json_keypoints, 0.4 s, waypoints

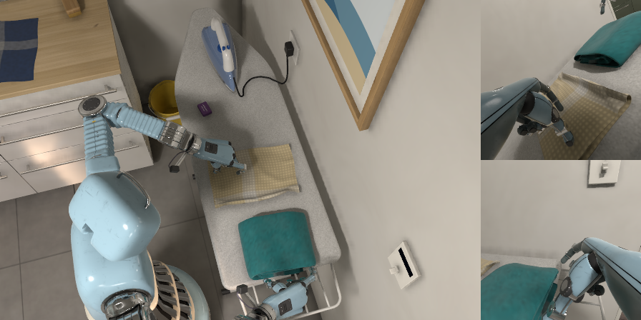R 498 -142 969, 1 64 -76, 100 -1 0, 73, tips 16 22 126, 16 155 127, 7 69 82, -9 63 72, -21 60 63. L 415 249 918, -1 1 -100, -94 34 1, 29, tips 17 -52 128, 17 -125 127, 7 -70 82, -9 -63 72, -20 -60 63. Camera 289 -427 2337, 11 44 -89, 97 -26 -1
{"right": {"points": [497.0, -219.7, 1060.8, 451.9, -141.7, 968.8, 544.8, -143.1, 969.2], "thumb": [16.3, 22.5, 126.4], "index": [16.2, 155.1, 127.4], "middle": [7.1, 68.6, 81.9], "ring": [-9.5, 63.1, 71.6], "little": [-20.8, 60.2, 63.0]}, "left": {"points": [416.2, 247.8, 1037.8, 391.9, 256.7, 918.2, 437.6, 240.3, 917.5], "thumb": [16.6, -52.4, 128.0], "index": [16.6, -125.4, 127.0], "middle": [6.8, -69.6, 81.7], "ring": [-9.4, -62.9, 71.5], "little": [-20.5, -60.3, 62.9]}}

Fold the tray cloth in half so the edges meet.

{"right": {"points": [497.1, -219.9, 1060.7, 452.2, -142.0, 968.7, 544.8, -143.4, 969.0], "thumb": [16.9, 22.8, 126.4], "index": [15.8, 155.1, 127.1], "middle": [7.5, 69.2, 81.8], "ring": [-9.5, 63.2, 71.3], "little": [-20.2, 60.0, 62.5]}, "left": {"points": [426.3, 263.6, 1017.5, 402.1, 272.5, 897.8, 447.7, 256.2, 897.1], "thumb": [16.2, -52.5, 127.9], "index": [16.6, -125.6, 127.0], "middle": [6.6, -69.3, 81.0], "ring": [-10.0, -63.2, 71.3], "little": [-19.5, -60.4, 62.8]}}
